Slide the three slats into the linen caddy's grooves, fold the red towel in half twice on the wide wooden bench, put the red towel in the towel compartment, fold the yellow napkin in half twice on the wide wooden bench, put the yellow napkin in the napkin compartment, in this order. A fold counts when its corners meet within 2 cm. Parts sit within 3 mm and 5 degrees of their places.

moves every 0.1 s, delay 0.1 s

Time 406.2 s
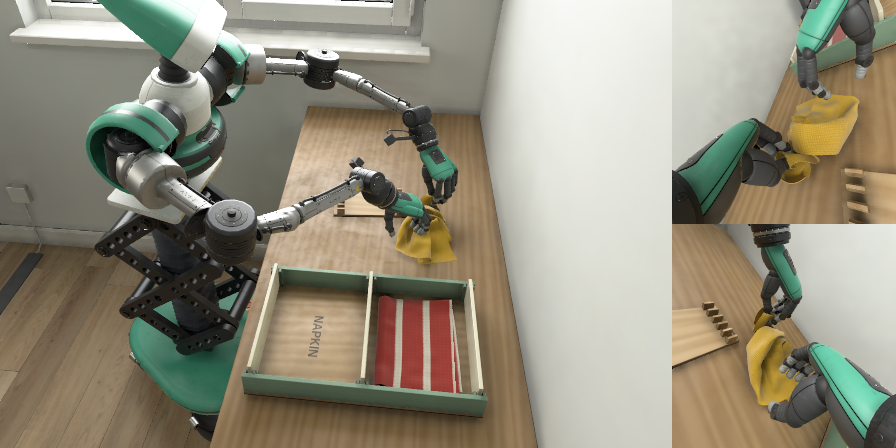C541 R544727506504600502592495539044t515517624i521577625m504576625r487578622l472579609e454673441 L567727538506599491446511584000t515450620i524444625m504445625r487450622l472448610e490675619

L498486502497499498500
L498488501497499499500
L499492501e499495506
Re501497499 L499496500
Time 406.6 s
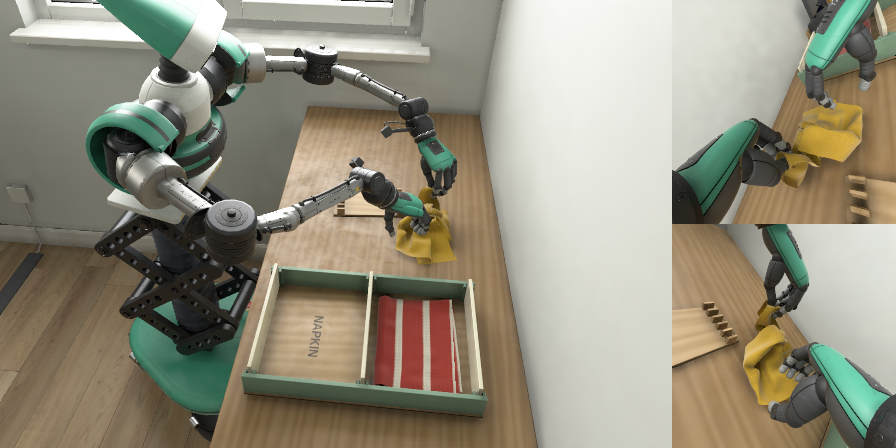C541 R544727506504600502592495539044t515517624i521577625m504576625r487578622l472579609e454673441 L566722539508599488445515582000t515450620i524444625m504445625r487450622l472448610e489674622

hold
hold
hold
hold
hold
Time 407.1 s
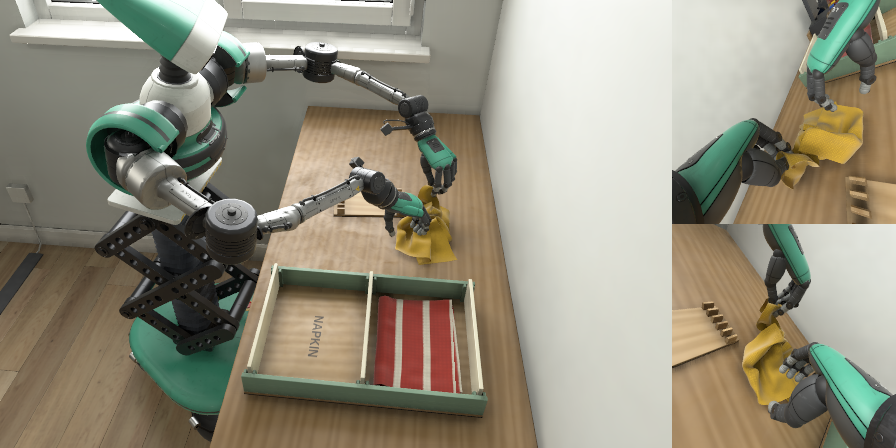C541 R544727506504600502592495539044t515517624i521577625m504576625r487578622l472579609e454672441 L566722539508599488445515582000t515450620i524444625m504445625r487450622l472448610e489673623

hold
R498498498 L500498500499499499500
R495496495t500498500i500501500m500502500r500501500l500501500 L500495499
R491491490500499499500 L499492499
R488487486501498498500t500497500i500503500m500503500r500503500l500503500 L498488498
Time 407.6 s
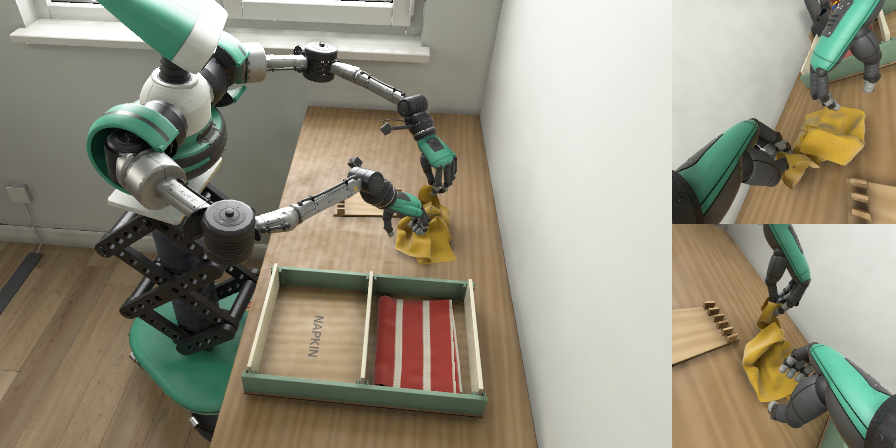C541 R542725504505600502592495539046t515516624i521577625m504578625r487578622l472580609e452672438 L566720538509599487445516582000t515450620i524444625m504445625r487450622l472448610e489673623

R484484482501498498500 L498484497499499499500
R481483480501499499500t500497500i500503500m500502500r500503500l500503500 L498480497498498499500
R480482480503499499500i500503500m500502500 L497477496498498499500
R481483481505500499500t500498500m500502500r500502500l501502500 L497475496499498499500
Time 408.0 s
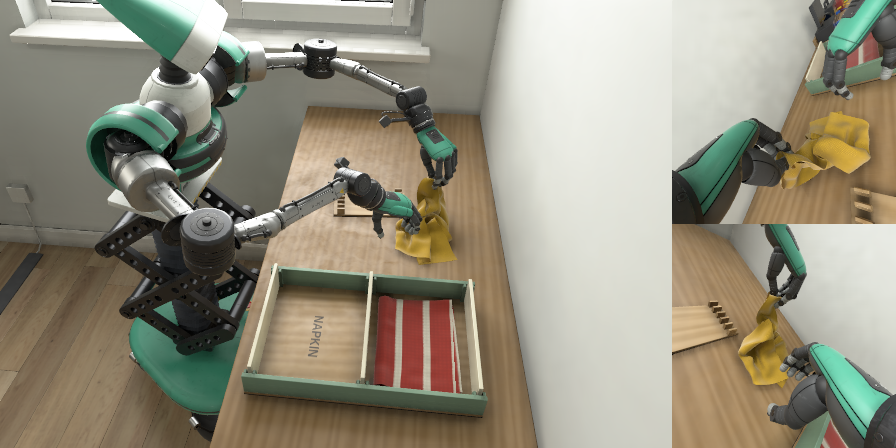C541 R534717495508599506591490541052t515513624i521581625m504581625r487581622l472584609e443670429 L565711536511598485443519580000t515450620i524444625m504445625r487450622l472448610e489670624

R486487484507503500500t500498500m500502500 L497475496499499499500
R491490488509505500500 L498475496498499499500
R495494491510506501500 L497476497498498499500
R497495493510506501500 L497476497498498499500e499488503
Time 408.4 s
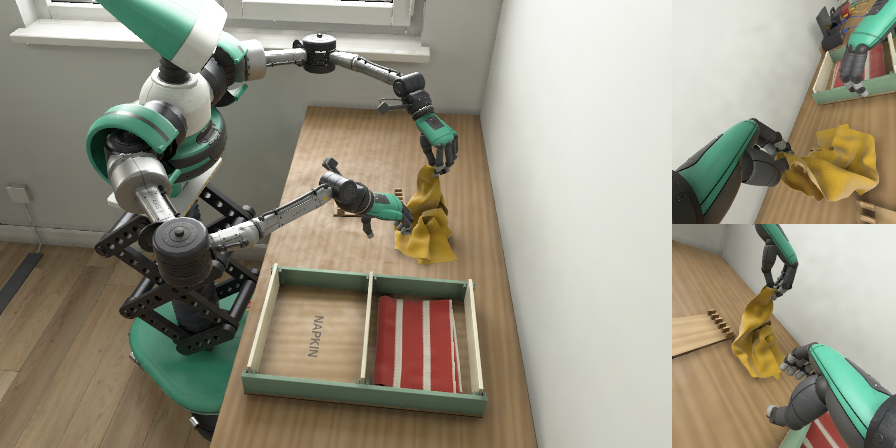C541 R530713490509598518593485533055t515512624i521582625m504582625r487582622l473585609e435670423 L564700535513598483441521578000t515450620i524444625m504445625r487450622l472448610e489667625

R498496494510506501500 L497475496498498498500
R498496495510506500500 L496475496
R497496494510506500500 L495476496498499499500
R497496494510506501500t500499500i500501500m500501500r500501500l500501500 L495475496498498499500
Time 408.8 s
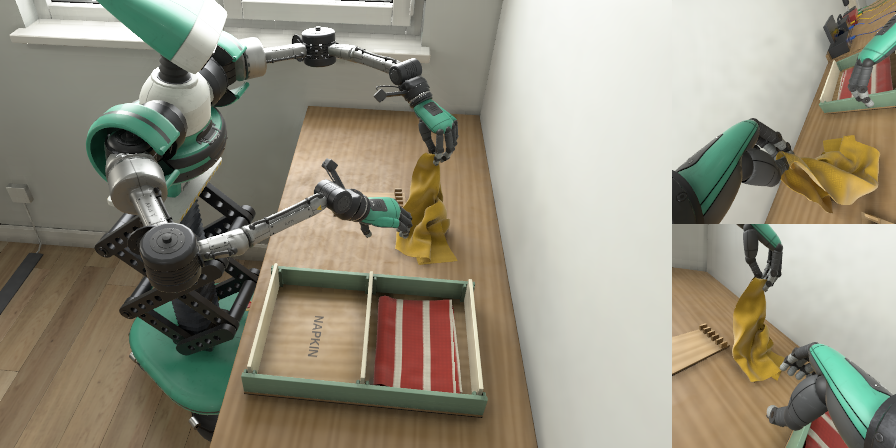C541 R529711488511595530596482523055t515512624i521582625m504582625r487582622l473585609e430671421 L563691533515597481441524577000t515450620i524444625m504445625r487450622l472448610e489663625

R497496494510507501500e490498495 L495476496498498499500
R497496495510506500500 L494475496498499498500
R497496495510506500500 L494476497498499498500
R497496495510506501500 L494476497498498498500
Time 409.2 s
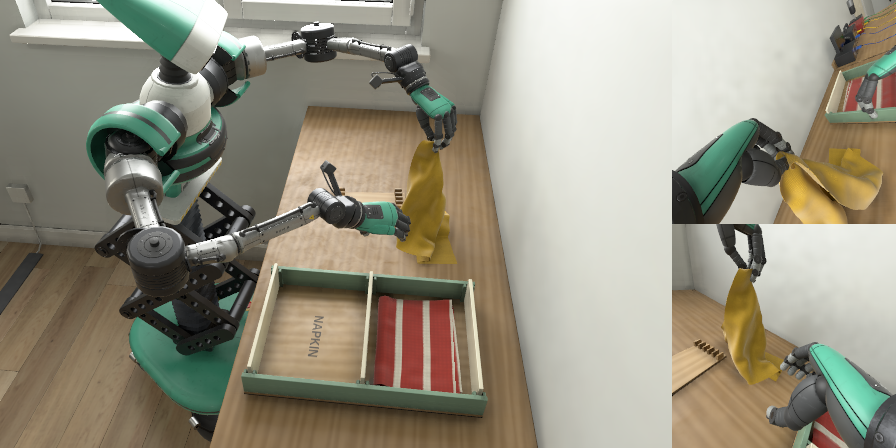C541 R528709486514588545598480509057t515511624i521583625m504583625r487583622l473586609e425671419 L560679531519596478439529574000t515450620i524444625m504445625r487450622l472448610e488659626

R497497495509506501500 L493476497498498498500
R498497495509506500500 L493477497498499498500e498489502
R498496495510506500500 L493477498498499499500
R497496495510506501500t500499500i500501500m500501500r500501500 L492476498498498499500
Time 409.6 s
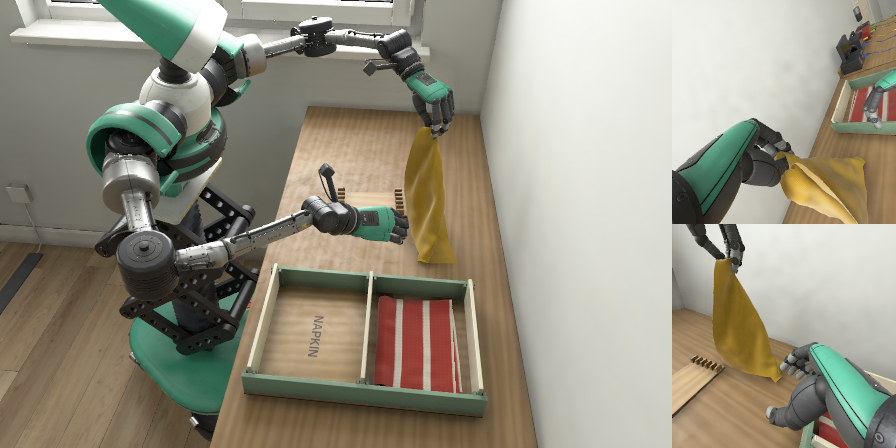C541 R528708485517582554598481499057t515511624i521583625m504583625r487583622l473586609e421672417 L558670530521595476438532572000t515450620i524444625m504445625r487450622l472448610e488655627

R496497494510506501500 L492476498498498498500
R497496495510506500500 L492476498498499498500
R497496496510506500500 L492475498498499498500
R497496496510506501500l500501500 L492475498498498499500
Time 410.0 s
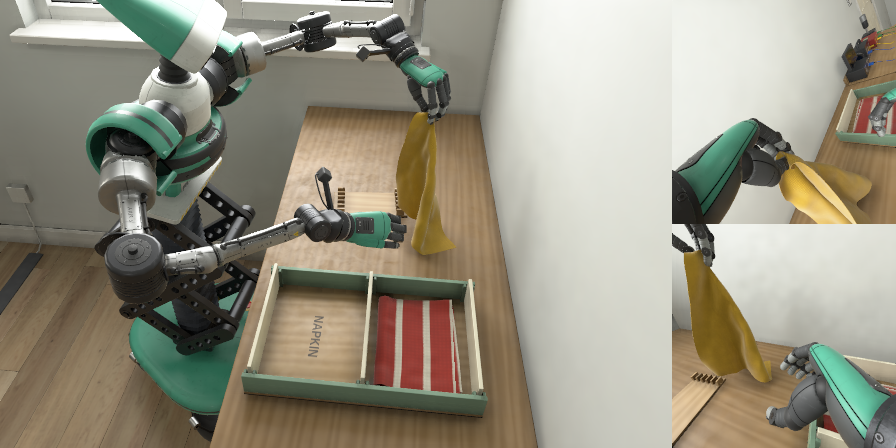C541 R526706483522573564598483487058t515510624i521583625m504584625r487584622l473586609e417672416 L555660529524593474438536570000t515450620i524444625m504445625r487450622l472448610e487652627

R497497495509507501500 L493475498498498499500
R497496495509506500500 L493476497498498498500
R497497496510506500500 L492476497498499498500
R497497496510506501500i500501500r500501500 L492476497498499498500e498488499
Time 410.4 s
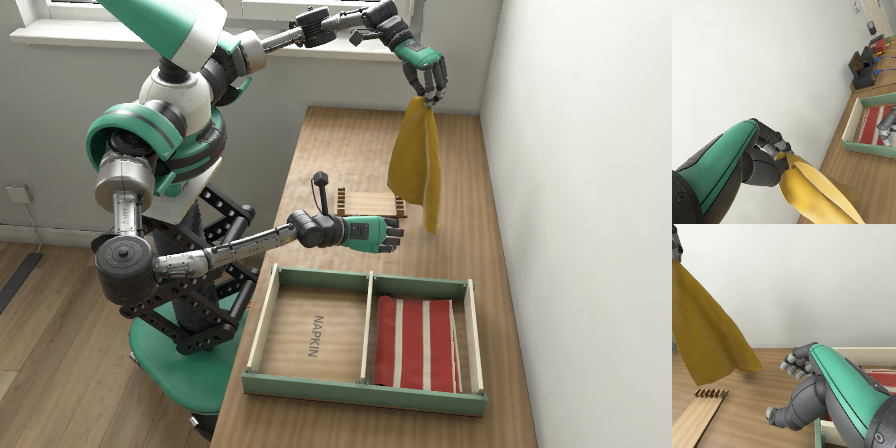C541 R525704481528563573596487474058t515510624i521583625m504584625r487584622l473587609e413673415 L551648528527592472437540567000t515450620i524444625m504446625r487450622l472448610e487649626

R497497496509505501500 L492477497498498498500
R497497496507505500500 L492476498498498498500
R498498498505504500500 L493476498498499498500
R499499499503502500500 L493476498498499498500
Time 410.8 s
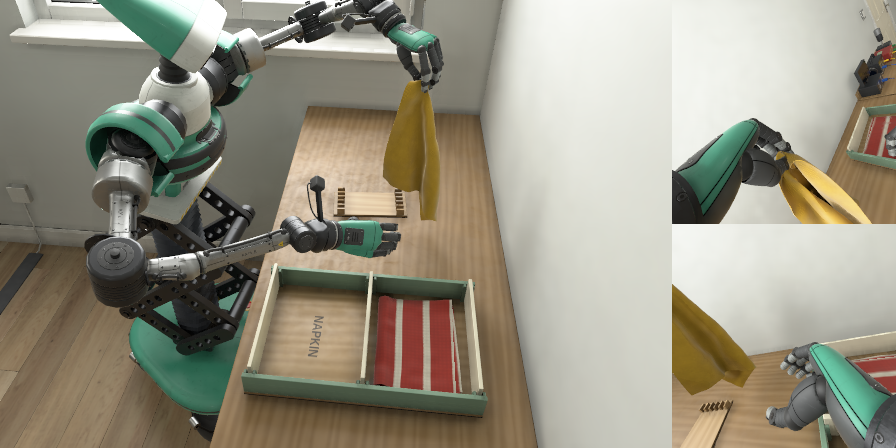C541 R525703480532556576594490467059t515510624i521584625m504584625r487585622l473587609e410673415 L549639527531590470437543564000t515450620i524444625m504445625r487450622l472448610e486644625

L493476498498498499500
R500500499501500500500 L493477497498498499500
L493478497499499498500
L493479498499499498500
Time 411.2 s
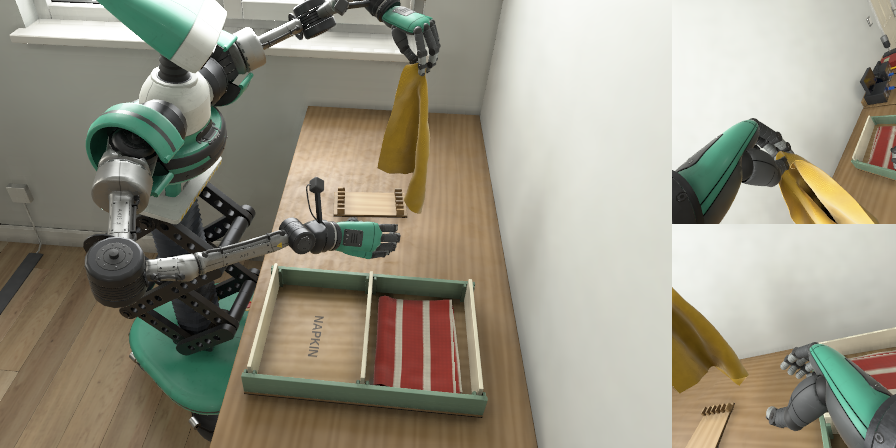C541 R525703479533555577594491467059t515510624i521584625m504584625r487585622l473587609e409673415 L546629525533589469436546562000t515450620i524444625m504445625r487450622l472448610e486641623

L494482499498499499500
L496487499498499499500
L498492499
L499495499
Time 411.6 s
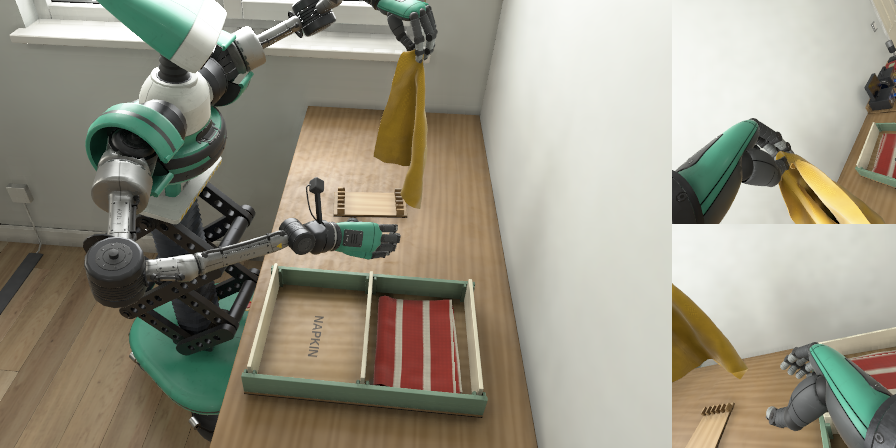C541 R525703479533555577594491467059t515510624i521584625m504584625r487585622l473587609e409673415 L544623525535588467436548560000t515450620i524444625m504445625r487450622l472448610e486638622

L499497499
hold
R499499501
hold
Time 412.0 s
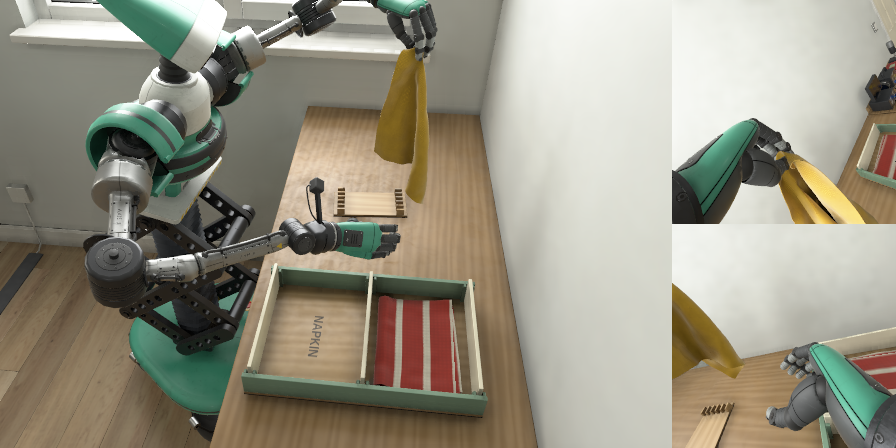C541 R525703479533555577594491467059t515510624i521584625m504584625r487585622l473587609e409673415 L544622524535588467436548560000t515450620i524444625m504445625r487450622l472448610e486638622

hold
hold
hold
L500500501
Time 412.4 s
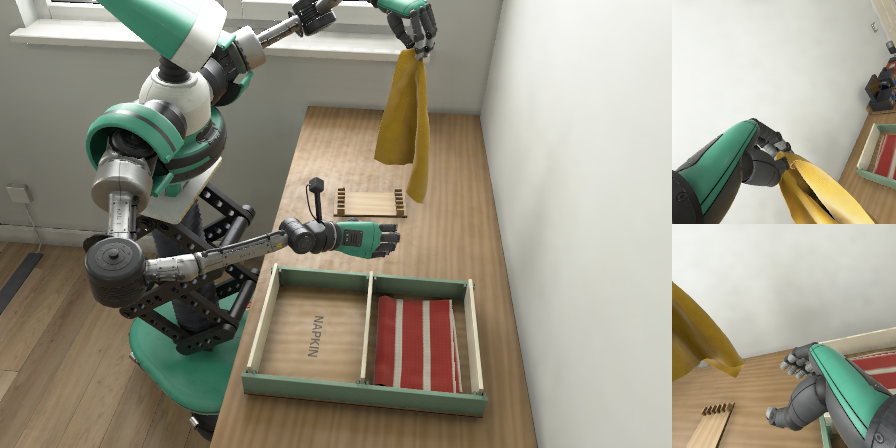C541 R525703480533555577594491467059t515510624i521584625m504584625r487585622l473587609e409673415 L544622524535588467436548560000t515450620i524444625m504445625r487450622l472448610e486638622

hold
L500499501
hold
hold
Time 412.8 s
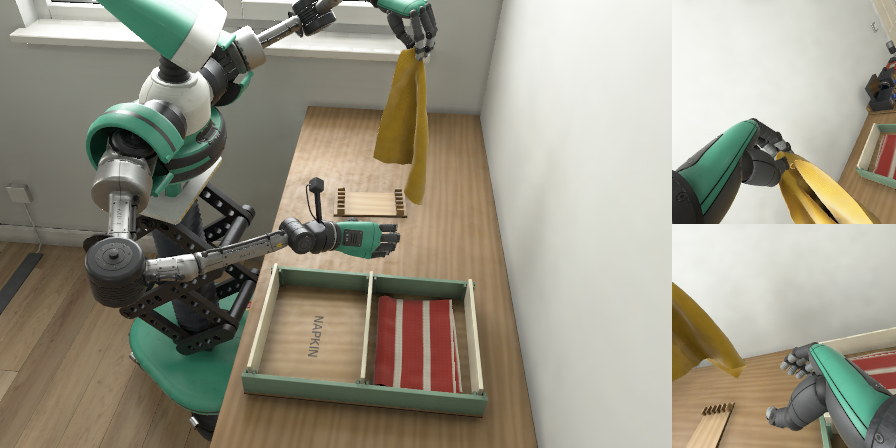C541 R525703480533555577594491467059t515510624i521584625m504584625r487585622l473587609e409673415 L544622525535588467436548560000t515450620i524444625m504445625r487450622l472448610e486638622

hold
hold
hold
hold
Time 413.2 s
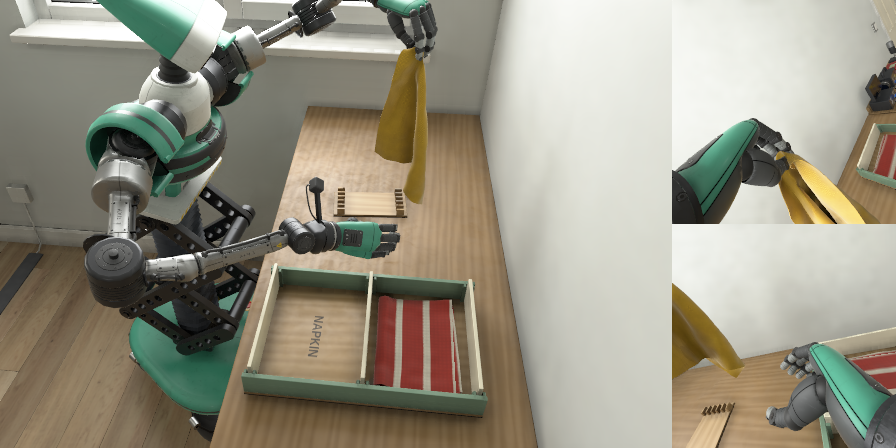C541 R525703480533555577594491467059t515510624i521584625m504584625r487585622l473587609e409673415 L544622525535588467436548560000t515450620i524444625m504445625r487450622l472448610e486638622

hold
hold
hold
hold
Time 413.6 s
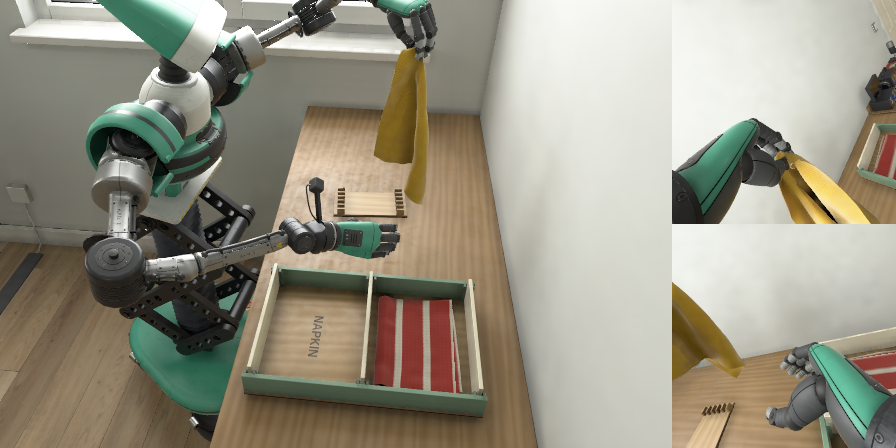C541 R525703480533555577594491467059t515510624i521584625m504584625r487585622l473587609e409673415 L544622525535588467436548560000t515450620i524444625m504445625r487450622l472448610e486638622

hold
hold
hold
R500499500 L500500500500499500500
R500499501501501500500 L500500500500498500500e498496501
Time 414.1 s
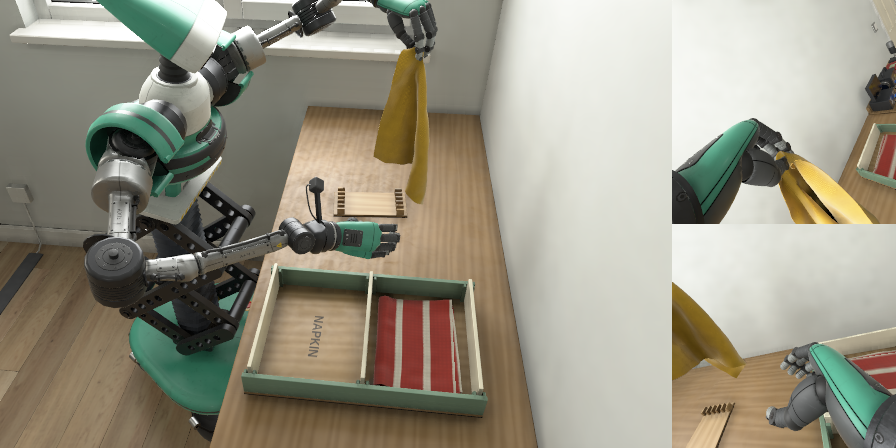C541 R525703480533555577594491467059t515510624i521584625m504584625r487585622l473587609e409673415 L544622525535588467436548560000t515450620i524444625m504445625r487450622l472448610e486638622

R500497502502501499500 L500500500500497500500
R499496503502501499500 L499499501500497500500
R499495504503501499500 L499500501500495501500
R499494505504502499500 L500500501500494501500
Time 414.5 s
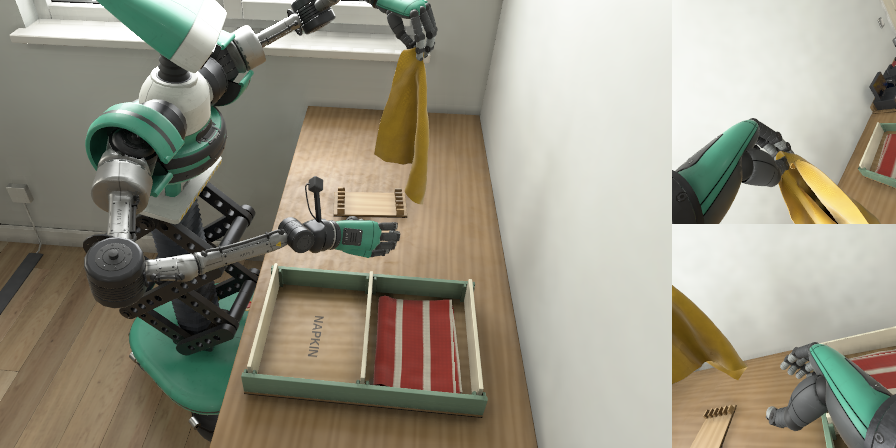C541 R524702480534552578593491465059t515510624i521584625m504584625r487585622l473587609e409673415 L544622525536588469433548557000t515450620i524444625m504445625r487450622l472448610e485637622

R499495505504502499500 L500500500501493501500
R498495505503501499500 L500499501501491501500
R499494506503501499500 L500499502500490501500
R499494506504502499500i500499500r500499500 L499499502500490501500
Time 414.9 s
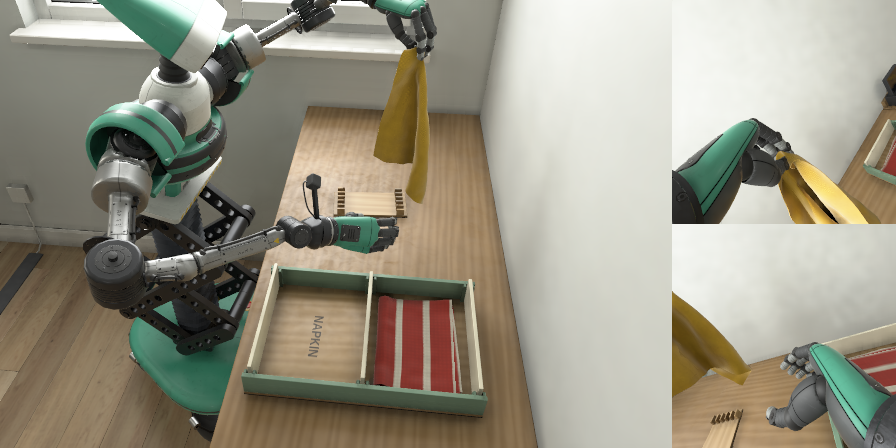C541 R524699483537548580592491463059t515510624i521584625m504584625r487585622l473587609e409675415 L544623526538589474426546549000t515450620i524444625m504445625r487450622l472448610e485634620

R500495506504502499500 L500500502500490501500
R500495505503502499500 L500500502501489501500
R499494505503502499500 L500500502501489502500
R499494505504501499500 L500499502500490502500t505472483
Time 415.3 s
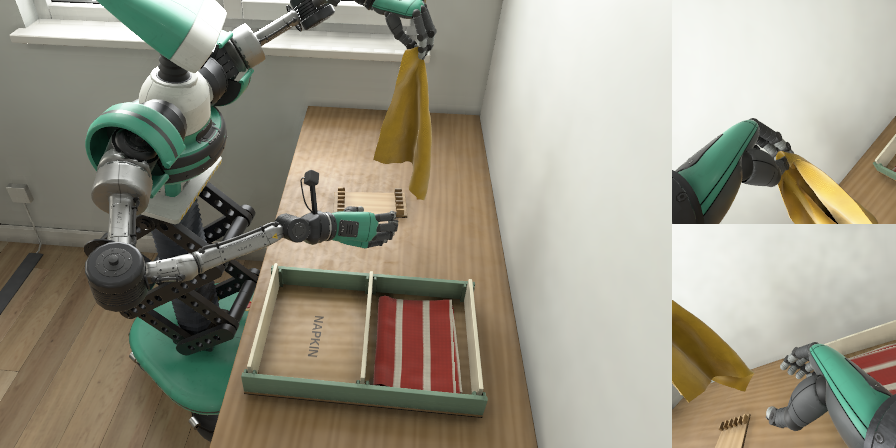C541 R524697485540543581591492459058t515510624i521583625m504584625r487584622l473587609e408677415 L544623527540589480418545537000t515450620i524444626m504446625r487450622l472448610e485631617

R499495505504501499500 L500499501500490501500
R499494505504502499500l500499500 L500499501501489501500e497490491
R499495505504502499500 L499499502501489501500i495523489
R499495506503502499500e501503501 L499500502501490502500m501511494
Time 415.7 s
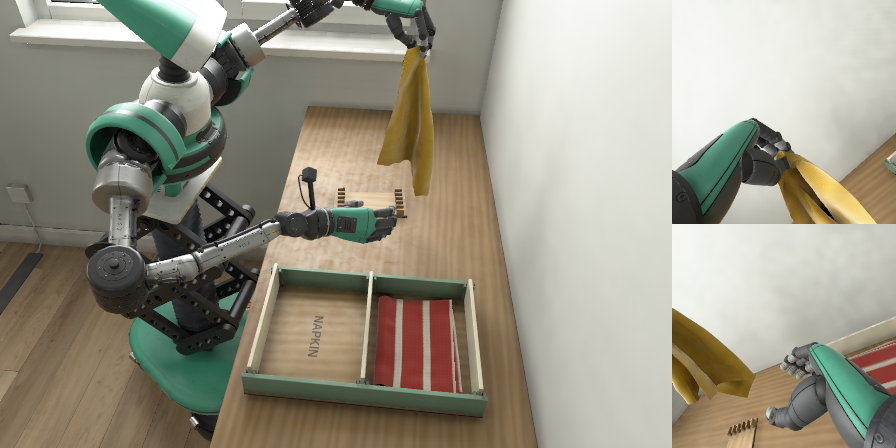C541 R524694487542538582590494457058t515510624i521583625m504584625r487584622l473586609e408680416 L545623528541590487413543523000t515450621i524443626m504445625r487450622l472448610e484628614

R499493505503502499500 L500499502500490502500
R499494506504501499500t500501500m500499500 L500499502500490501500
R499496506504501499500 L500499502501489501500
R499494506503502499500 L501499501501489501500
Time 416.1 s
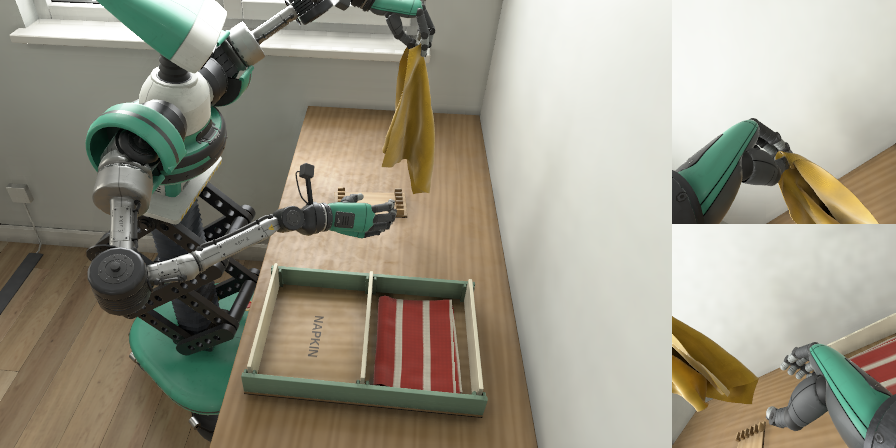C541 R524692490545533583589495454058t515510624i521583625m504583625r487584622l473586609e409681416 L545622529540591493409541510000t515450621i523443626m504445625r487450622l472448610e484625609

R499494505503502499500 L501500501501490501500
R499495505504502499500 L500499502500490502500
R499494505504501499500 L499499502500489502500
R499494505504501499500 L499499502501489501500
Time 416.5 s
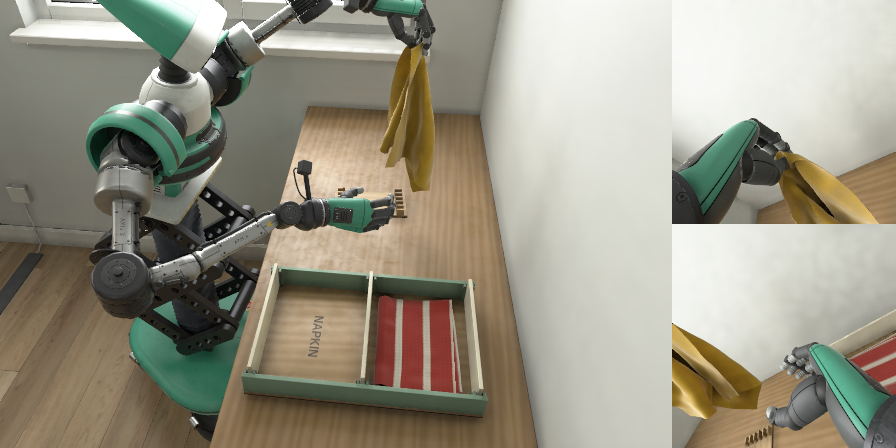C541 R523689492548527584587496452057t515511624i521583625m504583625r487584622l473586609e409684417 L545622530538593500408538493000t515450620i523443626m504445625r487450622l472448610e483623604

R500495505503502499500 L500500501501490501500
R500495505503502499500i500499500r500499500 L500500502500490501500
R499494506504502499500 L501500502500490501500
R499493506504502499500 L501499502501491501500
